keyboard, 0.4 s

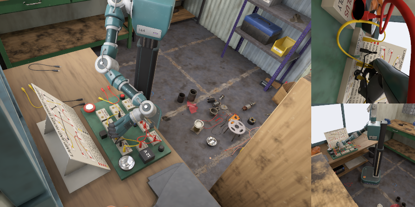R -98 944 652, -78 55 29, -31 6 -95, 0, tips 17 35 106, 18 57 108, 7 44 65, -10 43 57, -22 42 52. Base. Camera 1791, 10 74 67, 99 -14 0

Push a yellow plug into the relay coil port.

> d3 x1 thumb 0 1 -1 middle 0 1 0
